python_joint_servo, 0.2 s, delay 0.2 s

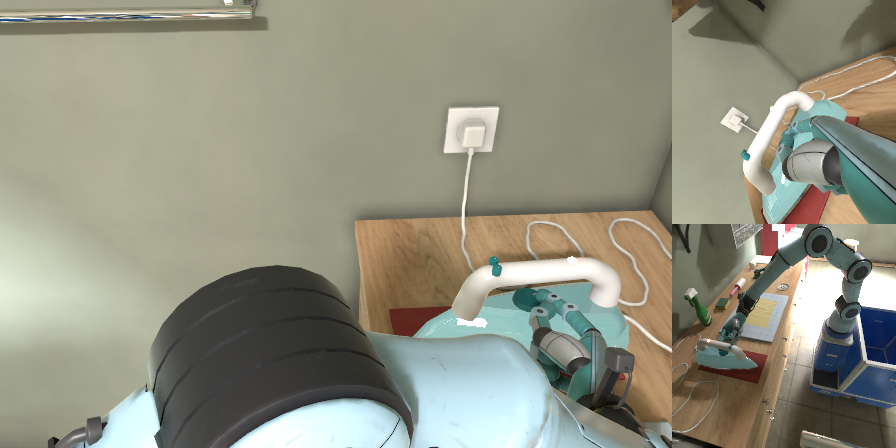R joints -18 11 40 84 90 67 -39, 772 439 96, -62 76 -18, 78 59 -21, 0, tips 39 93 112, 34 131 144, 6 48 76, -12 45 70, -26 44 65. Camera 515 -120 680, 5 80 -60, 100 -6 0
arm.servo_j([-0.319, 0.191, 0.695, 1.468, 1.575, 1.174, -0.686])
arm.gripper.move(0.000)
arm.move_thumb(0.039, 0.093, 0.112)
arm.move_index(0.034, 0.131, 0.144)
arm.move_middle(0.006, 0.048, 0.076)
arm.move_ring(-0.012, 0.045, 0.070)
arm.move_little(-0.026, 0.044, 0.065)

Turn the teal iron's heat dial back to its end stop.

arm.servo_j([-0.330, 0.201, 0.689, 1.460, 1.573, 1.157, -0.664])
arm.move_thumb(0.040, 0.093, 0.113)
arm.move_index(0.030, 0.136, 0.143)
arm.move_little(-0.026, 0.045, 0.066)
